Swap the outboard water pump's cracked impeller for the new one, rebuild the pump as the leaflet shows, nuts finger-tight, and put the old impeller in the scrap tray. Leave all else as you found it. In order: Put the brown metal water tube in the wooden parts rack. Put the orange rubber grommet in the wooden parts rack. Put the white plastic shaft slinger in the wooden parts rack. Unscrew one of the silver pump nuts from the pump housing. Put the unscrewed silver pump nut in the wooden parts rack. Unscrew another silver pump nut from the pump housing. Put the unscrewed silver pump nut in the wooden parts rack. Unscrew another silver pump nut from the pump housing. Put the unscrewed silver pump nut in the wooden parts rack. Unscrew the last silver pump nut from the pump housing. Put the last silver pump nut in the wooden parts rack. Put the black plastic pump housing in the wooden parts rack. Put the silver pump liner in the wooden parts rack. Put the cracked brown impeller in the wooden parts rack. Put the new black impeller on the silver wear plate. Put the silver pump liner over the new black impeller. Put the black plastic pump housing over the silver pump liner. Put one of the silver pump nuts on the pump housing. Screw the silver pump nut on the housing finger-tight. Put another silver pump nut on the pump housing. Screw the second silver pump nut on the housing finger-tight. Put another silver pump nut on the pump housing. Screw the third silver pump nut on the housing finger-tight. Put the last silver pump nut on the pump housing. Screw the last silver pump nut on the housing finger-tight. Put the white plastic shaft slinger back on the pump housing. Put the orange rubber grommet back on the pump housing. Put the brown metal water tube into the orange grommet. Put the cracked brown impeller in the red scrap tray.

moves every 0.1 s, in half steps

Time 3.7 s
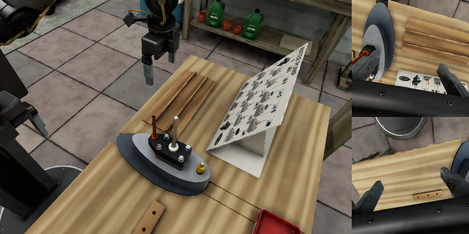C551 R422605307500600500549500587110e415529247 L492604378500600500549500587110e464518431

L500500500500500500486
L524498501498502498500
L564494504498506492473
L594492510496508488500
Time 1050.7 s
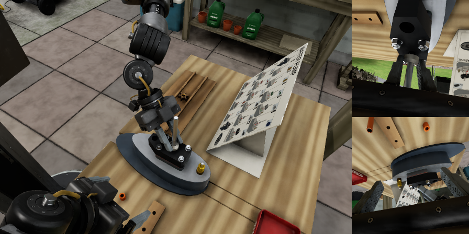C551 R477621292535581547420500559110e427586210 L504631331546574452572500569026e487568428

L500504498
L501508496
L500512498
L500510498
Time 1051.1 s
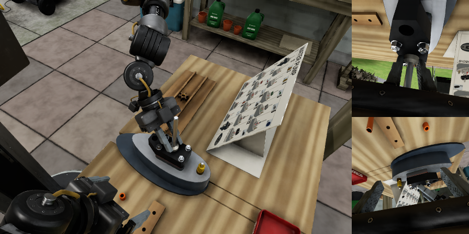C551 R477621292535581547420500559110e427586210 L504632331546574452573500569026e486569428

L500510498
L500508498
L500506500
L500508500
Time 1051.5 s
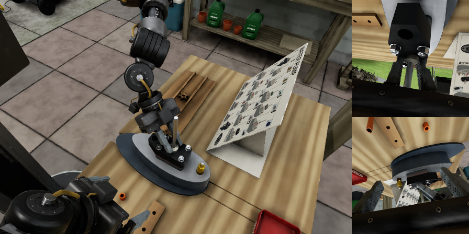C551 R477621292535581547420500559110e427586210 L504633331546574451573500569026e486571429

hold
hold
L500504500
L502502500
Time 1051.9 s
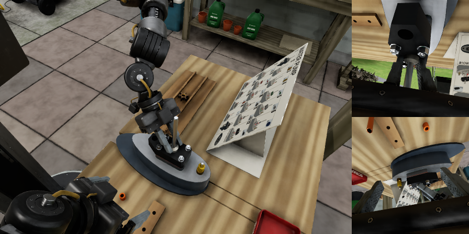C551 R477621292535581547420500559110e427586210 L504633331546574451573500569026e486571429

L502500500
L500498498
L500498498
hold
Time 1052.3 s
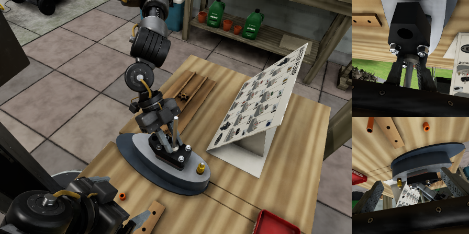C551 R477621292535581547420500559110e427586210 L504633331546574451573500569026e486570428

hold
L500496498
L500494498
L500494498
hold
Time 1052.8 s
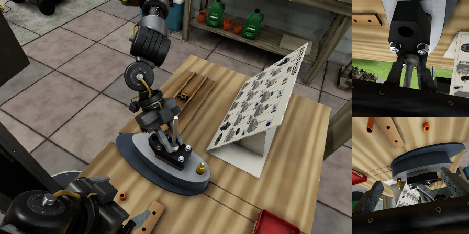C551 R477621292535581547420500559110e427586210 L504632331546574452573500569026e486570428

hold
hold
L500502498
L500506498
L500510498
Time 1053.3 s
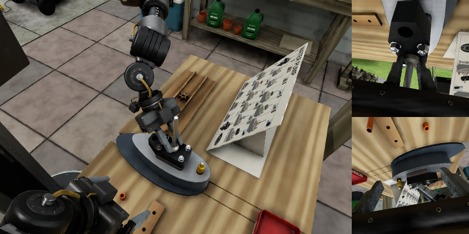C551 R477621292535581547420500559110e427586210 L504633331546574451573500569026e486570428

L498510498
L498508498
L498510498
L498512498
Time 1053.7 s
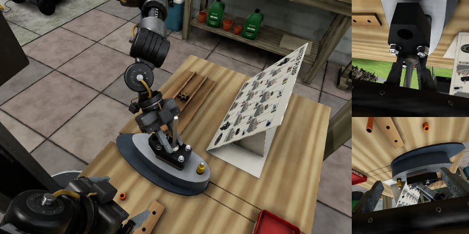C551 R477621292535581547420500559110e427586210 L504633331547574451572500569026e486571429

hold
hold
L498506498
L496500497502500502514
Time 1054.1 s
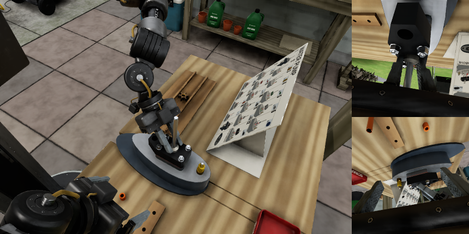C551 R477621292535581547420500559110e427586210 L504633331547574451572500569026e486571429

L496500497502500502507
hold
hold
hold
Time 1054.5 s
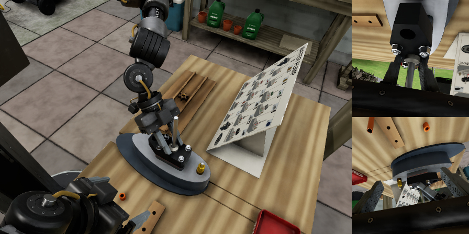C551 R477621292535581547420500559110e427586210 L504633331546575452572500569033e486571428

hold
L497484508
L490468515
L480456525
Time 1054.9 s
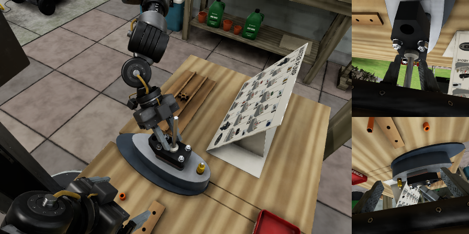C551 R477621292535581547420500559110e427586210 L503629333546574452572500569033e487568429

L472454538500502500505
L471462554502506500500
L474472565504514503507
L479488572506524503500
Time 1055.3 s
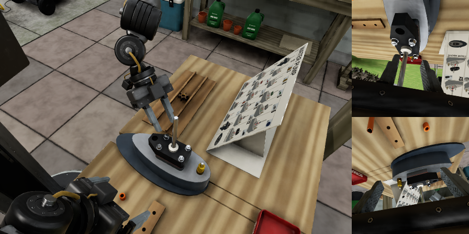C551 R477621292535581547420500559110e427586210 L497622344542576450577500564040e483561439

L481498572506534503505
L483502572506538503500
L485502571504538503505
L485504571502538502500
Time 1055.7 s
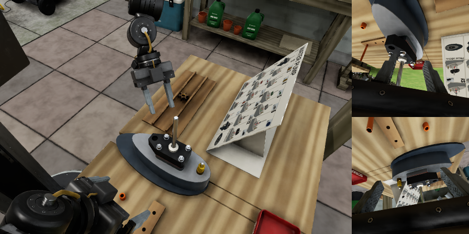C551 R477621292535581547420500559110e427586210 L494622359527578444591499542050e468557457

L485506573502538502504
L487506571500538502500
L488506567498536502500
L492504555498530500500
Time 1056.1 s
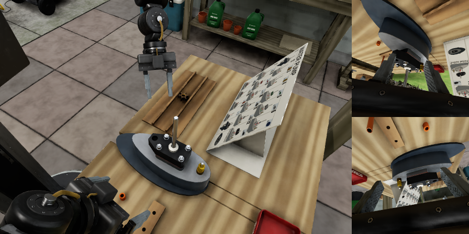C551 R477621292535581547420500559110e427586210 L492624373511578438598500518054e456552467

L493502543498522500500
L496502524500514500500
L498502510
L500500500500500500500
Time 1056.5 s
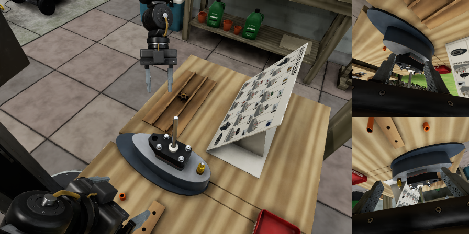C551 R477621292535581547420500559110e427586210 L491624377506578437600500509054e452550469

hold
hold
R495510507497506506489e511490506
R489524517495514509471e523478512 L500500500
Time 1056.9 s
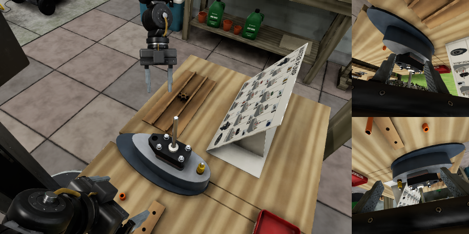C551 R477622293535582545421499562101e428585211 L491624377506578437600500510054e452550469

R484538526492522513500e533470521
R480546527490526515467e542464531
R477550531489528517500e548460542
R477550533487530516475e552458555
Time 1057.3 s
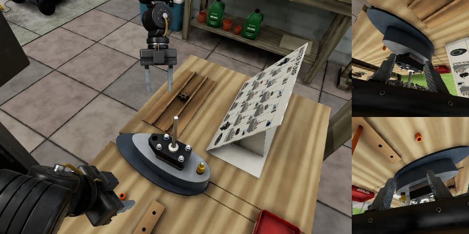C551 R473632299533588533434496575054e436579216 L491624377506578437600500510054e452550469

R479550533488532514500e554458567
R481554530488532514481e552462573
R484560524488532514500e545468576
R487562520488530512500e537472576
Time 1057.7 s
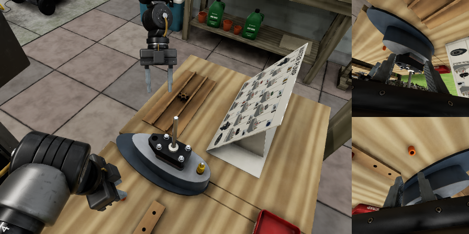C551 R469643305530594518453498588028e446571230 L491624377506578437600500510054e452550469

R487564516491524507500e524488564
R490562511493516503500
R493554507
R495540507
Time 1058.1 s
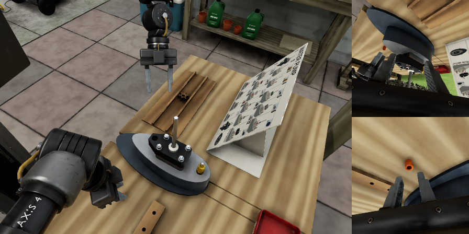C551 R468655307529595512462500592028e449573240 L491624377506578437600500510054e452550469

R498522502
R498508502
hold
hold
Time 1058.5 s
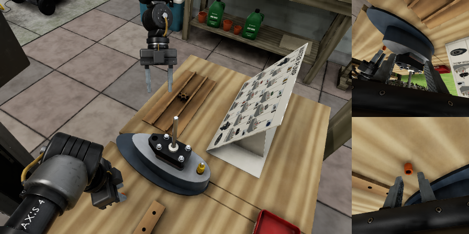C551 R468657308529595512462500592028e448575240 L491624377506578437600500510054e452550469

hold
R502510498
R505520497
R503526496
R502524498
